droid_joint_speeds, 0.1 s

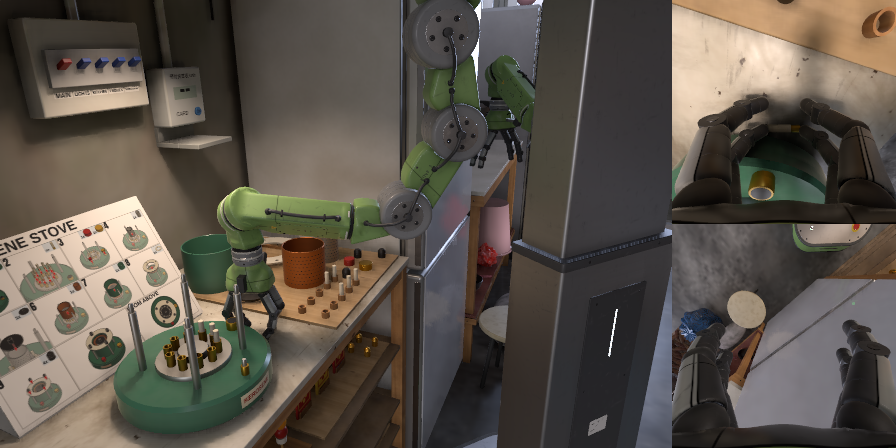R joints 14 -19 81 56 105 165 0, 466 -295 226, 0 0 -100, 0 100 0, 126, tips 18 -74 147, 18 74 147, -18 74 147, -18 -74 147. L joints 68 -10 30 79 137 123 124, 219 537 19, 0 -1 -100, -58 -81 1, 34, tips 18 25 147, 18 -25 146, -18 -27 148, -18 27 147. Torso joints 765. Base. Camera -660 726 542, 87 -37 -33, -41 -91 -4

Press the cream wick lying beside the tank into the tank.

[0.00, 0.00, 0.00, 0.00, 0.00, 0.00, 0.00, 0.00, 0.000, 0.000, 0.000, 0.000, 0.000, 0.000, 0.000, 0.000, 0.000, 0.000, 0.000, 0.000, 0.00, 0.00, 0.04, 0.01, -0.04, 0.07, -0.04, 0.73, 0.000, 0.000, 0.000, 0.000, 0.000, 0.000, 0.000, 0.012, -0.007, 0.000, -0.009, 0.000, 0.000, 0.000, 0.000, 0.00]
